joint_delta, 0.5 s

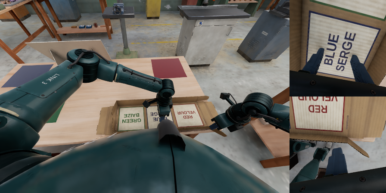R joints 48 69 -70 122 -111 74 22, 356 -264 78, 6 12 -99, 50 -86 -8, 0. L joints 79 8 -110 85 81 -68 5, 408 -20 27, -1 0 -100, 97 24 -1, 60. Torso joints 482. Base. Head 10 52. Camera 103 13 563, 61 11 -79, 17 -98 0

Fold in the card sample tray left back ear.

R493540501508487553637500 L491501503496491500498500 T502 B500500500 E499500
